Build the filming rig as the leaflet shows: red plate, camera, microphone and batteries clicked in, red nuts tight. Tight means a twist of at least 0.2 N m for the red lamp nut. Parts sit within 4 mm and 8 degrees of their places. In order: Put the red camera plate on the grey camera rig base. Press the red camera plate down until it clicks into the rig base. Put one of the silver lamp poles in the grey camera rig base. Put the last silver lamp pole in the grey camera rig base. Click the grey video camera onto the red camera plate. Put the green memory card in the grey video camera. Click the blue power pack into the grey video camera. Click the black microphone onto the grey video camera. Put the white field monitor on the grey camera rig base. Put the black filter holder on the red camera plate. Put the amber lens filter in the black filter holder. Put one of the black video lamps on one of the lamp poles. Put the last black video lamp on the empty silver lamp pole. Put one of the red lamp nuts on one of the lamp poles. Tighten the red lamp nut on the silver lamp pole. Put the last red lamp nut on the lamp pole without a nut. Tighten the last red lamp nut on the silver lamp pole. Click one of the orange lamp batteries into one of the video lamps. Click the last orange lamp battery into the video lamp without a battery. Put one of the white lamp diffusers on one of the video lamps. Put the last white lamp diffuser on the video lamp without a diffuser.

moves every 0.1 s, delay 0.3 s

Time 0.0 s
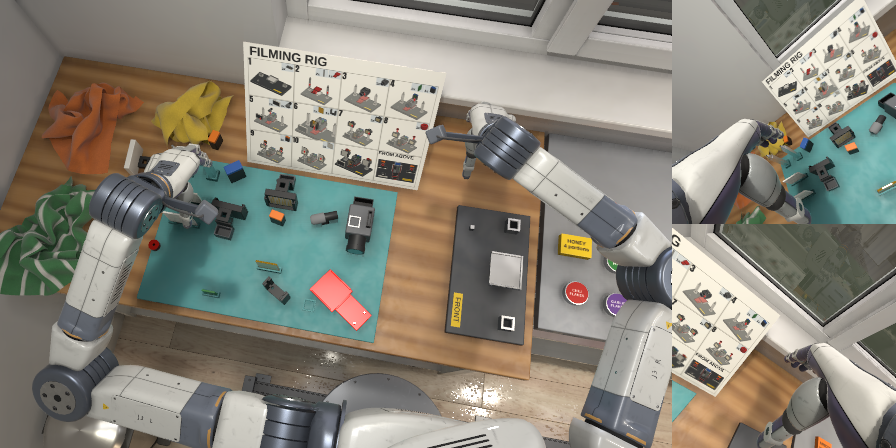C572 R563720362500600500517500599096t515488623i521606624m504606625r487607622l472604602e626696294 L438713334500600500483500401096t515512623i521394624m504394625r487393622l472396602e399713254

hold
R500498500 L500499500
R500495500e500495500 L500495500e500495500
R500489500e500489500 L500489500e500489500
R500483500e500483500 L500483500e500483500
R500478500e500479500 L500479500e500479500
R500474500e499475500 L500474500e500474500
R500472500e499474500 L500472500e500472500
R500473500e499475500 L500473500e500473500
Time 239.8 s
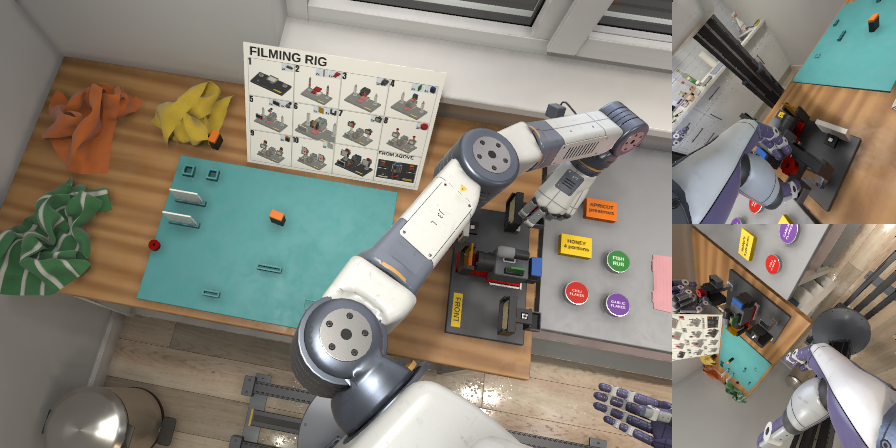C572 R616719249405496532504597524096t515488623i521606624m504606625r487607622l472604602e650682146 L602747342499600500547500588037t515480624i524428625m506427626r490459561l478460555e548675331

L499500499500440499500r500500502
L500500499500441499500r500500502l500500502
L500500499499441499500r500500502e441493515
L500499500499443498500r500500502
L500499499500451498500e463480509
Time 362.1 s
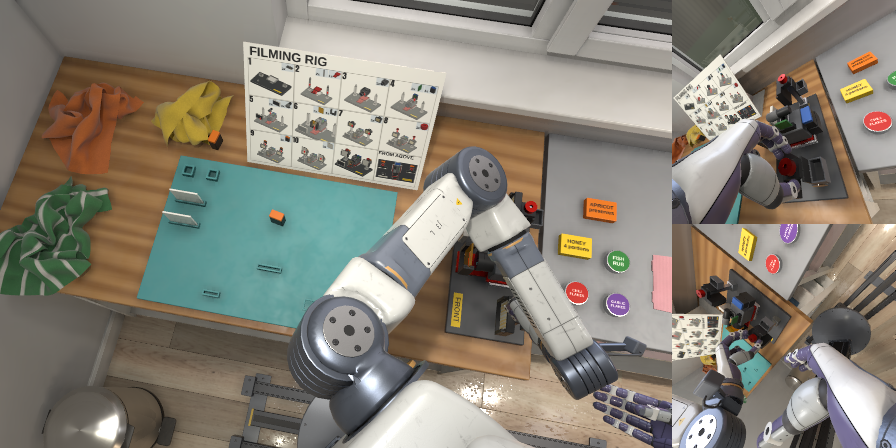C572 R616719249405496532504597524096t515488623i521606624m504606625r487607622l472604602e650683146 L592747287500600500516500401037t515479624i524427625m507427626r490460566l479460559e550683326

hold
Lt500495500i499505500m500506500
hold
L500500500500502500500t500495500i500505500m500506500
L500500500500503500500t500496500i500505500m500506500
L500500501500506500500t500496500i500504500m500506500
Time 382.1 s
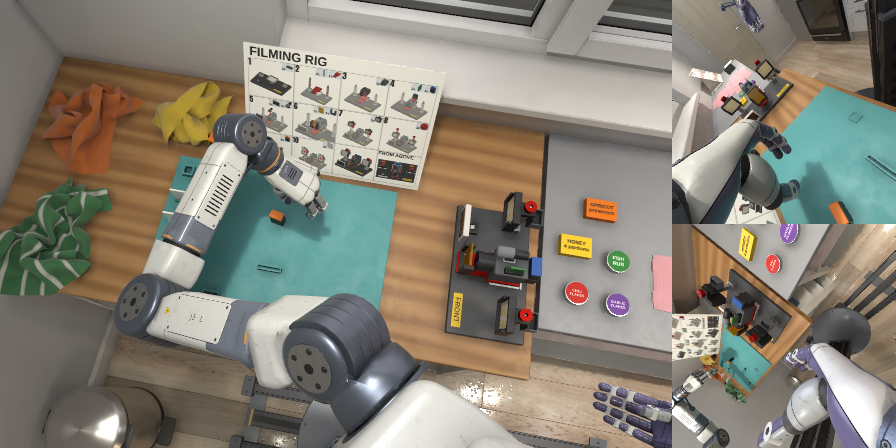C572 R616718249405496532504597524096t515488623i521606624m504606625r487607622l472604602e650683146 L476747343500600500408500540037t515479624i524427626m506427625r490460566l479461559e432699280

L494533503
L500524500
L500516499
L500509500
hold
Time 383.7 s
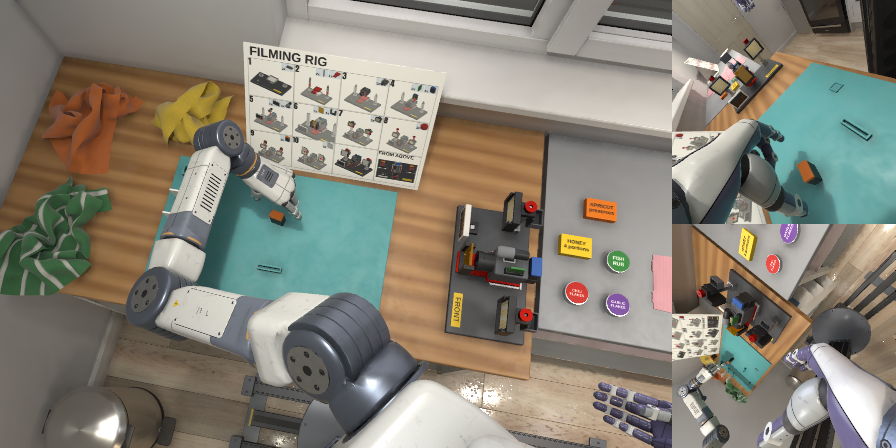C572 R616718249405496532504597524096t515488623i521606624m504606625r487607622l472604602e650683146 L468764347500600500408499538068t515510624i517396624m506457581r490460566l479461559e435702282

hold
hold
L500501500t500498501i500502501
L499505498t500484501i500518502
L498510496500499500500t500489501i500517501
L497514495t501488500i500513500
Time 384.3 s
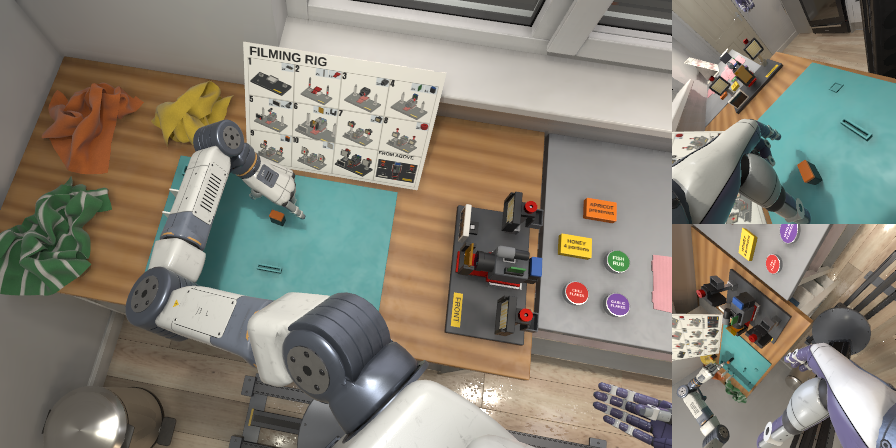C572 R616718249405496532504597524096t515488623i521606624m504606625r487607622l472604602e650683146 L468764347500600500408499538071t515512623i515394624m506457574r490460566l479461559e435702282

L497515496500499499500i500510499
L498516497t500497498i500506500
L499516498t499497498i499506500
L500515499t499489500i499505501
L499512500t500496500i500504500
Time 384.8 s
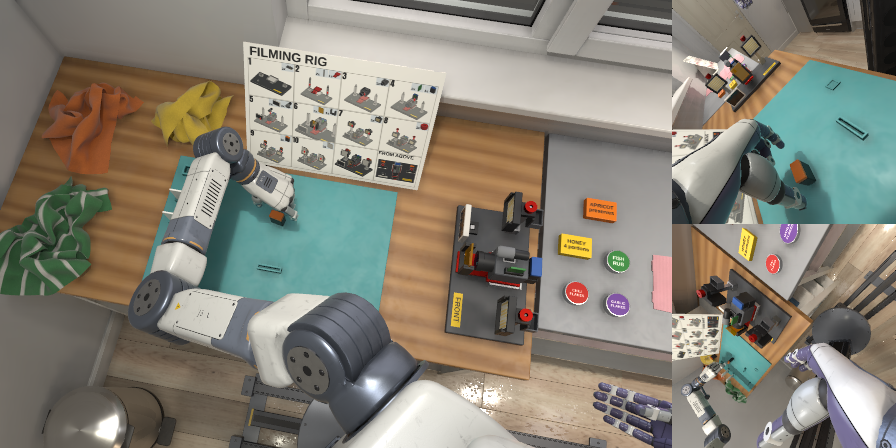C572 R616718249405496532504597524096t515488623i521606624m504606625r487607622l472604602e650683146 L467769346500600500407500537046t516496626i515414625m506457574r490460566l479461559e436703281

L500507500t500490500i501511499m500500498r500499498l500500499
Lt500497500i500501500m500499500r499500500l500500501
Lt500496500m500500501r500500501
Lm500500501l500500501
hold
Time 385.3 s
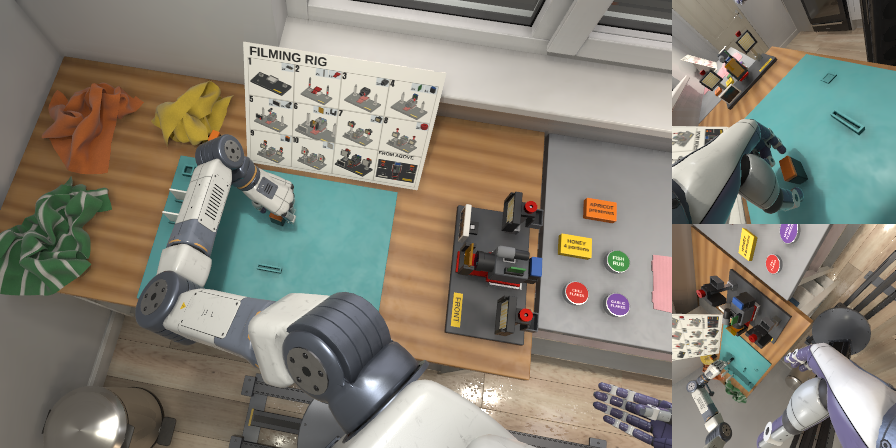C572 R616718249405496532504597524096t515488623i521606624m504606625r487607622l472604602e650683146 L467775345500600500407500537033t515489624i515424625m506457574r490460565l479461559e438705281

Lt500495500i500506500
Lt500495500i500506500
Lt500495500i500506500
Lt500496500i500506500
Lt500496500i500506500
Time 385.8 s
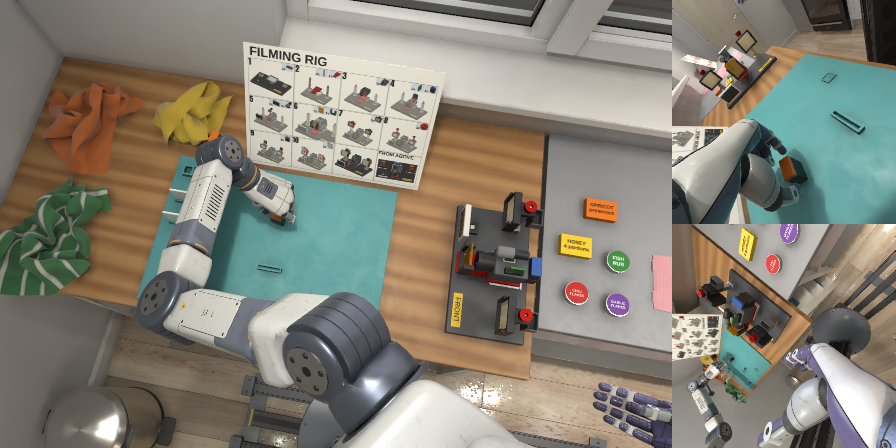C572 R616718249405496532504597524096t515488623i521606624m504606625r487607622l472604602e650683146 L467775345500600500407500537027t515483624i515425626m506457574r490460566l479461560e438705281

Lt500496500i500507500
Lt500496500i500507500
Lt500499500i500502500
Lt501491498i502510497m500500499r500500499l500500499
Lt502482496i503517494m500500497r500500497l501500497
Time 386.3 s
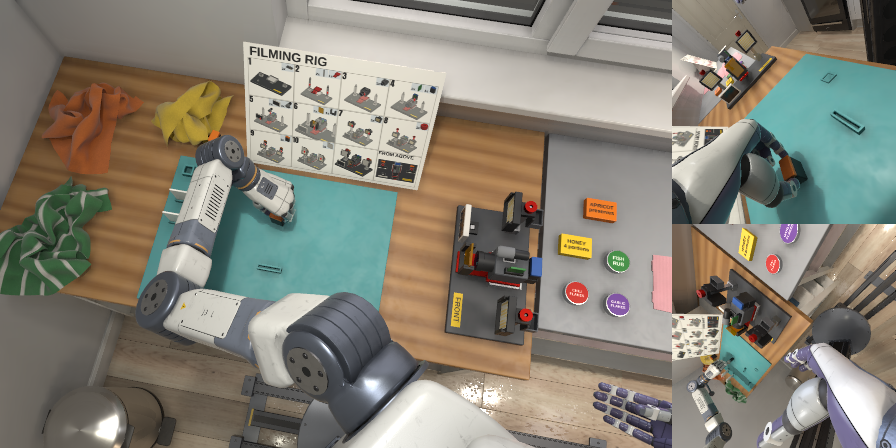C572 R616718249405496532504597524096t515488623i521606624m504606625r487607622l472604602e650683146 L467775345500600500407500537017t515477625i515433626m506457574r490460566l479461560e438705281

Lt502476493i504523491
Lm500500497r500500497l501500497
Lt502475493i503522492m500500497r500500497l501500497
Lm500500497r500500497
Lt503476493m500500497r500500497l500500498
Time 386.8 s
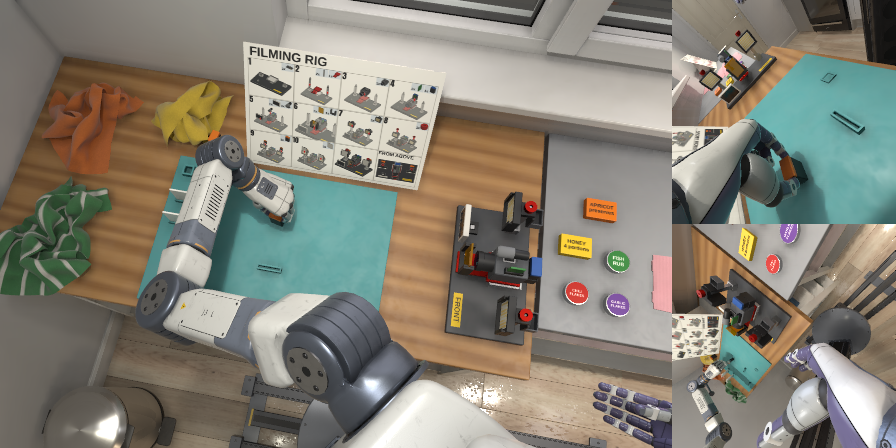C572 R616718249405496532504597524096t515488623i521606624m504606625r487607622l472604602e650683146 L467775345500600500407500537015t515476624i517436625m506457571r490460564l479461557e438705281

Lm500500497r500500497l500500498
hold
L500499500m500500497r499499498l500499498
L500495500
L501489499
L508476499500503500500t504476493m500499498r500499499l500499499
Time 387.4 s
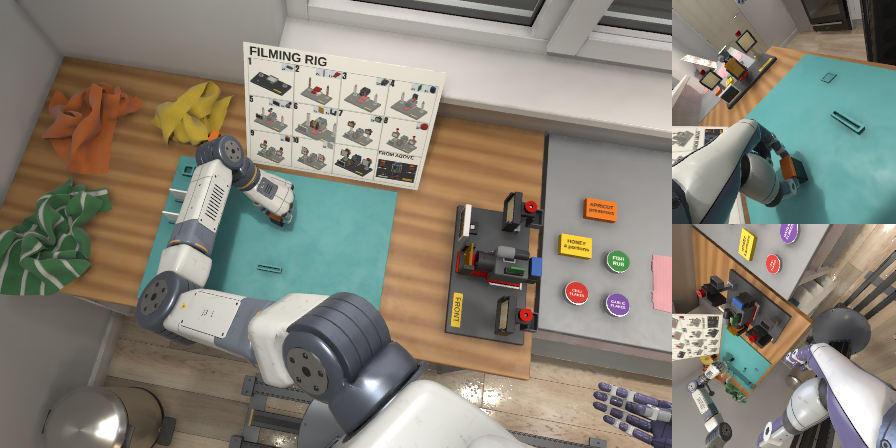C572 R616718249405496532504597524096t515488623i521606624m504606625r487607622l472604602e650683146 L467775345500600500407500537015t515476624i517436626m506456566r491460559l479461553e438705281

L518464499500507500500
L535462499500512500500
L549469497500515500500r500499499l500499499
L558477497500517500500
L561480498500517500500e510497532
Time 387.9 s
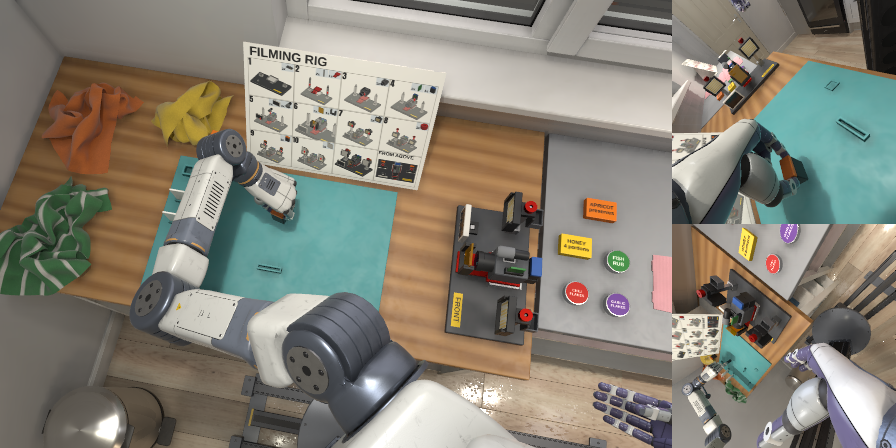C572 R616718249405496532504597524096t515488623i521606624m504606625r487607622l472604602e650683146 L470767345500600500409500541015t515476624i517436626m506456563r490459557l478459552e436703281

L561481497500517499500
L560481496500517499500
L560482497500517499500
L560483498500517500500
L559483498500516499500
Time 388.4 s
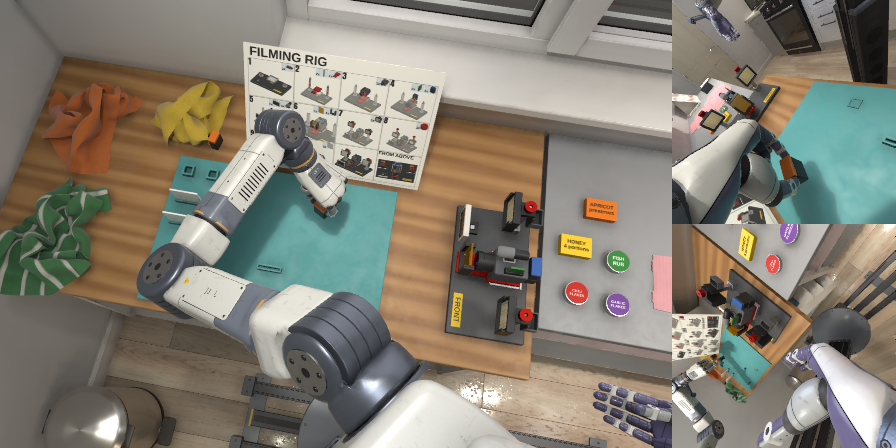C572 R616719249405496532504597524096t515488623i521606624m504606625r487607622l472604602e650683146 L496755344500600501423499563015t516476624i517436626m506455563r490458556l478458551e439701293

L558482498500516499500
L558481497500516499500
L560481497500517499500e550502536
L561481496499517499500t504476493r500499499e553497536
L561481497500517499500e554490536
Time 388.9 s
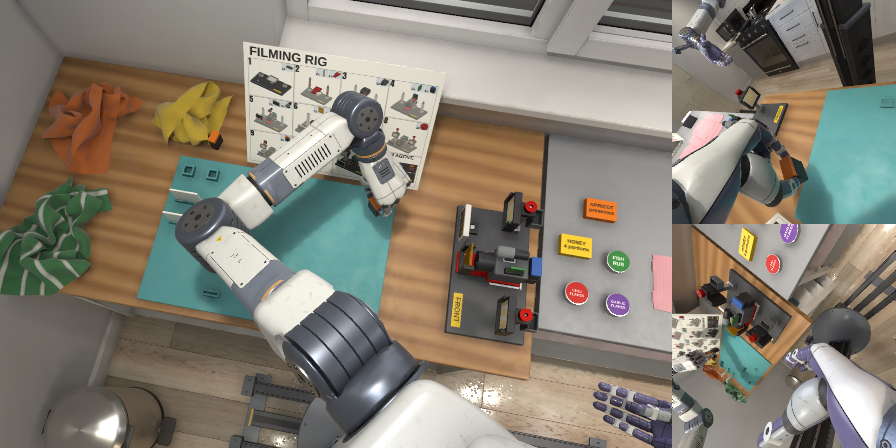C572 R616718249405496532504597524096t515488623i521606624m504606625r487607622l472604602e650683146 L527746343500600501446499584015t516476624i517436626m506455563r490458556l478458551e457702316

L559483496500516499500e556491530
L560484496500516499500e559488527
L560486495500516499500e561484524
L561487496500517499500e564479521
L562489497500517499500e568479515
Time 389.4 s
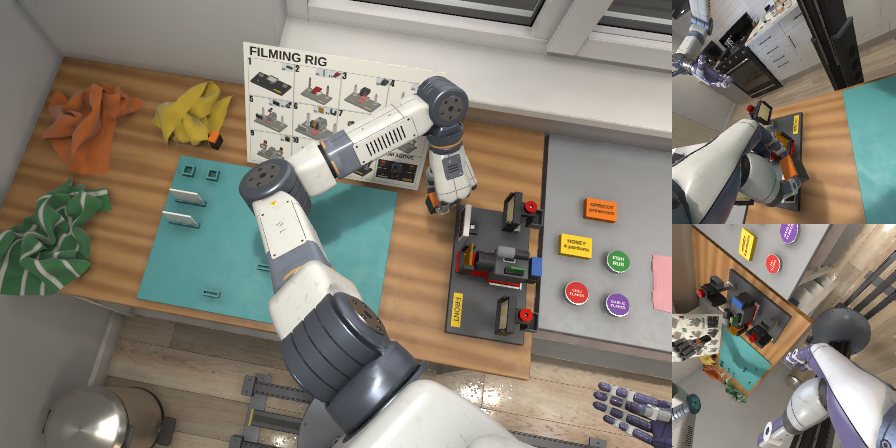C572 R616719249405496532504597524096t515488623i521606624m504606625r487607622l472604602e650683146 L556737341501600500471500596015t517476625i517436626m506455563r490457555l478458551e484699331

L562491498500517499500e571479508
L562494497500517499500e572477501
L561497496500516499500e573475494
L559504496501514500500
L552512496501511500500
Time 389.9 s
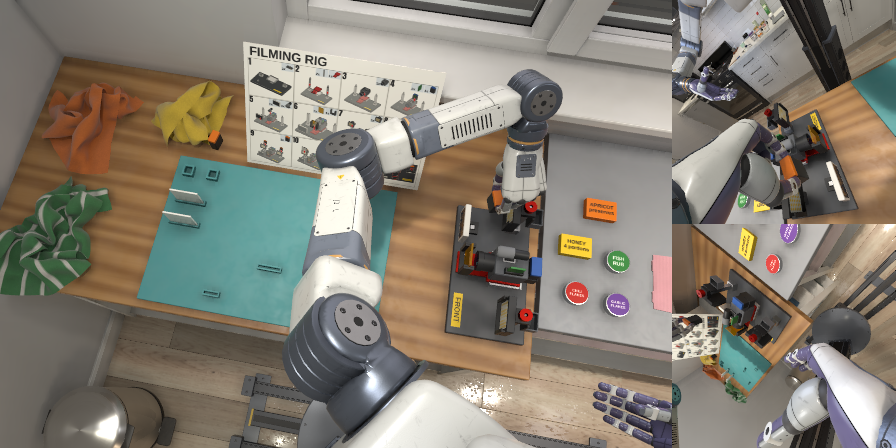C572 R616719249405496532504597524096t515488623i521606624m504606625r487607622l472604602e650683146 L585732340502600499499501600015t517476625i517436626m506455563r490457555l478458551e517689338

L534523497
L513530499
L500531501501500499500
L497525502
L498517502
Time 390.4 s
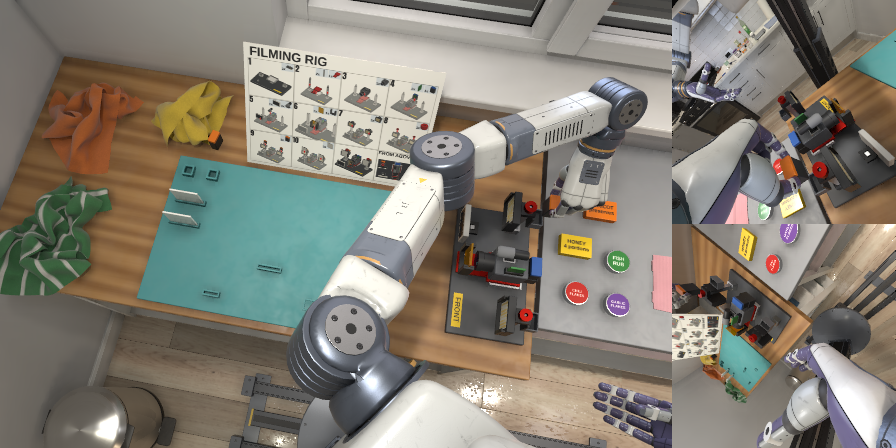C572 R616719249405496532504597524096t515488623i521606624m504606625r487607622l472604602e650683146 L608736339501600499517501598015t517476625i517436626m506455563r490457555l478458551e543682331

L500511501
hold
L501502500
hold
hold
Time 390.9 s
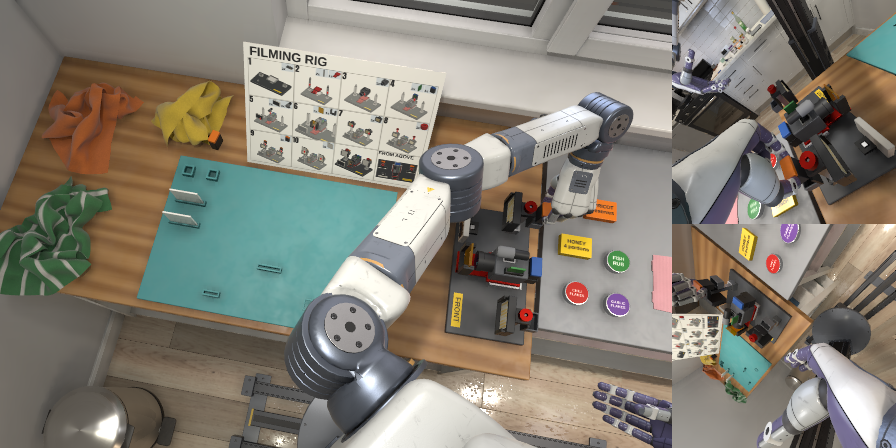C572 R616718249405496532504597524096t515488623i521606624m504606625r487607622l472604602e650683146 L608747339502600499517500598015t517476625i517436626m506455563r490457555l478458551e545685328

hold
hold
hold
L500501501500501499500
L499503502500502498500
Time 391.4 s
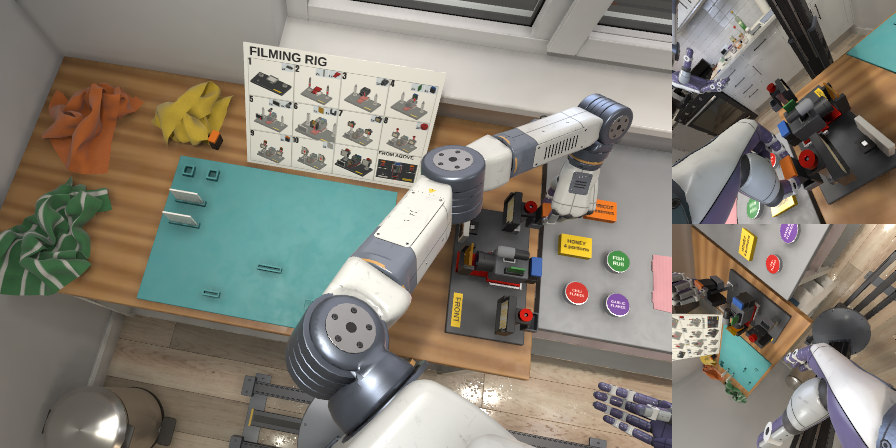C572 R616718249405496532504597524096t515488623i521606624m504606625r487607622l472604602e650683146 L608747339502600500517500598015t517476625i517436626m506455563r490457555l478458551e546685328

L498504502500502498500
L498503502500502498500
L499502501
hold
L500503500
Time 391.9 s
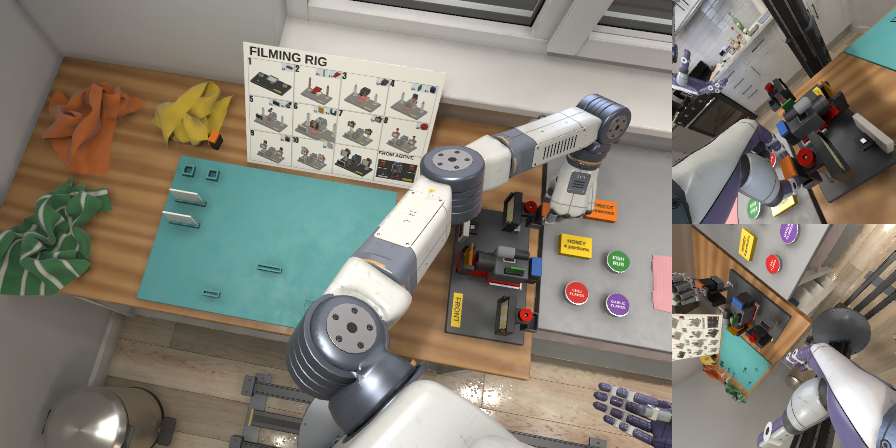C572 R616718249405496532504597524096t515488623i521606624m504606625r487607622l472604602e650683146 L608748340504600500519500598015t517476625i517436626m506455563r490457555l478458551e545686328

L500505500
L499506500
L499506499
L500506499
L500506499
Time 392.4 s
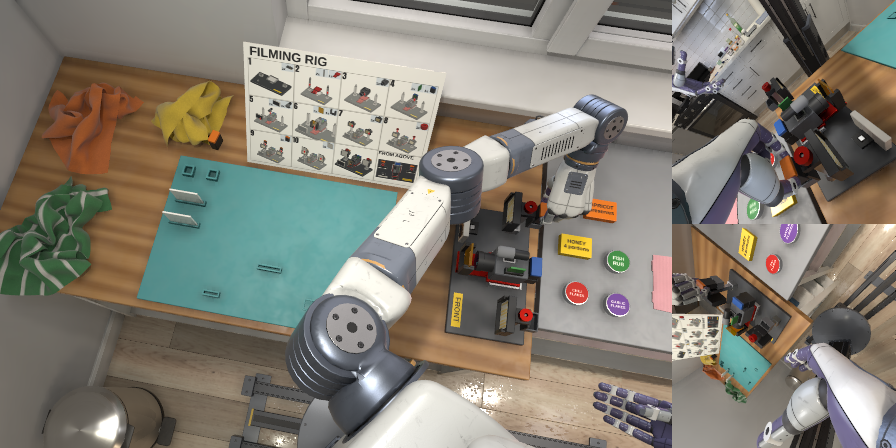C572 R616718249405496532504597524096t515488623i521606624m504606625r487607622l472604602e650683146 L608750340505600500520499598015t517476625i517436626m506455563r490457555l478458551e545686327

L500506500
L500507501
L500508501t501476492i502522492
L500507500
L500500500
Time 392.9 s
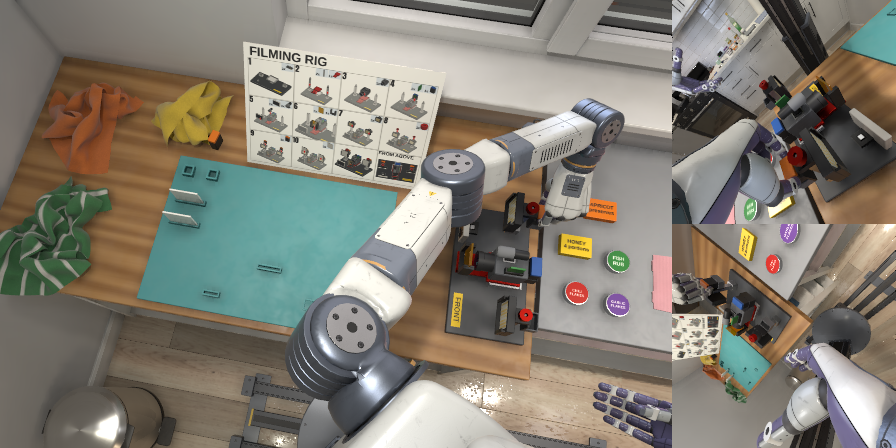C572 R616718249405496532504597524096t515488623i521606624m504606625r487607622l472604602e650683146 L608752340505600500520499598015t517476625i517436625m506455563r490457555l478458551e546687327

hold
hold
hold
hold
hold
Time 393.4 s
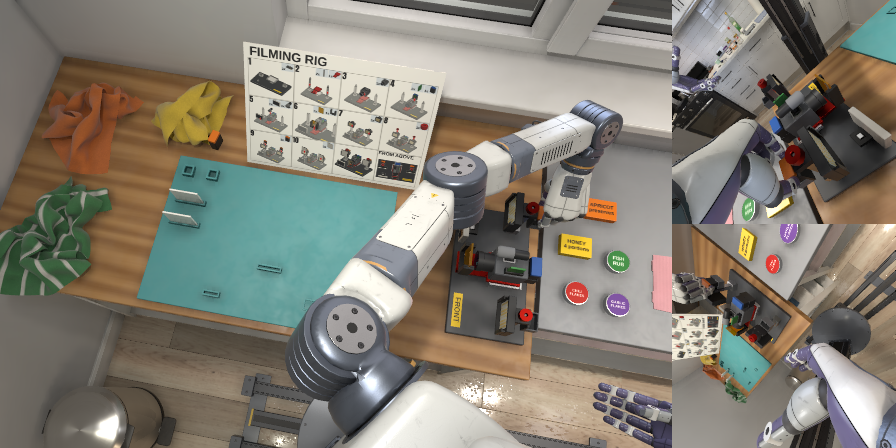C572 R616719249405496532504597524096t515488623i521606624m504606625r487607622l472604602e650683146 L608753340505600500520499598015t516475624i515436625m506455563r490457555l478458551e546687326

hold
L500502500
L500505500
L500507500
L500508500
L500508500
L499508501
L499508501
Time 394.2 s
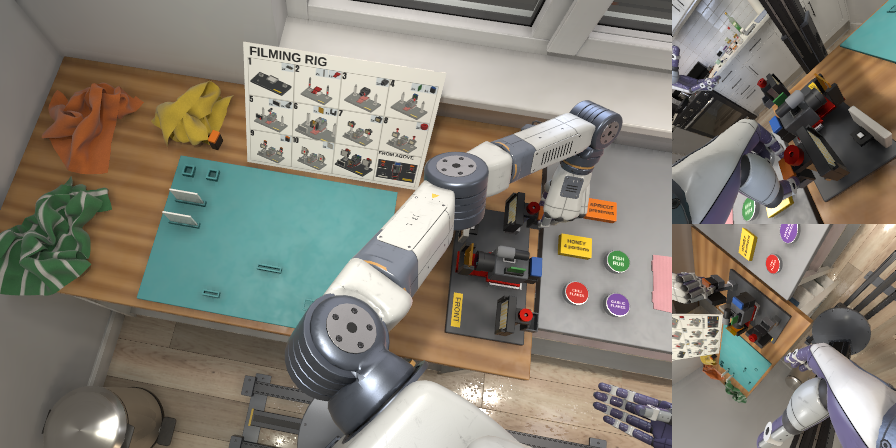C572 R616718249405496532504597524096t515488623i521606624m504606625r487607622l472604602e650683146 L608754340506600500520499598015t516475624i515436625m506455563r490457555l478458551e547687325

hold
L499506500
hold
Lt501477493
L498505501
